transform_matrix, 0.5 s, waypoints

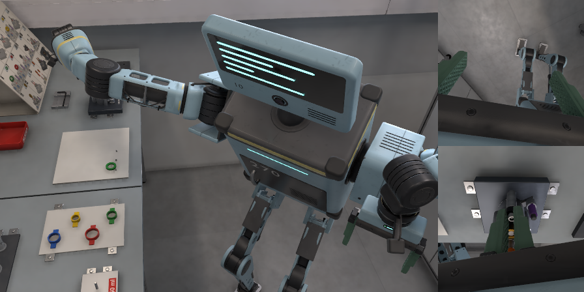R 57 -804 87, -14 15 -98, -58 -81 -4, 9. L 318 292 244, 0 0 -100, 0 -100 0, 110. Base. Camera 909 260 951, -65 -38 -66, -53 85 3
right matrix: 0.801 -0.582 -0.141 0.057 -0.563 -0.812 0.152 -0.804 -0.202 -0.042 -0.978 0.087; gripper: 0.009
left matrix: 1.000 0.000 0.000 0.318 0.000 -1.000 -0.001 0.292 0.000 0.001 -1.000 0.244; gripper: 0.110
base: 0.000 0.000 0.000

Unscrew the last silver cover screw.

right matrix: 0.559 -0.816 -0.144 0.056 -0.803 -0.577 0.153 -0.805 -0.208 0.030 -0.978 0.088; gripper: 0.024
left matrix: 1.000 0.000 0.000 0.319 0.000 -1.000 0.000 0.292 0.000 0.000 -1.000 0.244
